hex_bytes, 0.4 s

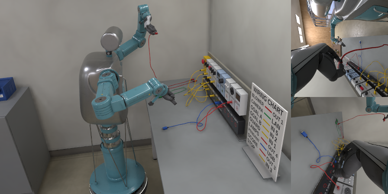R 110 693 1332, 67 74 6, -9 0 100, 15, tips 17 26 106, 17 68 108, 6 43 74. L 35 421 1851, 63 75 -23, 34 1 94, 2, tips 18 -34 107, 18 -57 108, 6 -45 63. Base. Camera 921, -4 44 90, 100 9 0

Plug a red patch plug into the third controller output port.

800800800800800800D8880080080080080080080080080066B79A5FF8967F4892FFF8097A57CD80C84C7CD800800800800800800
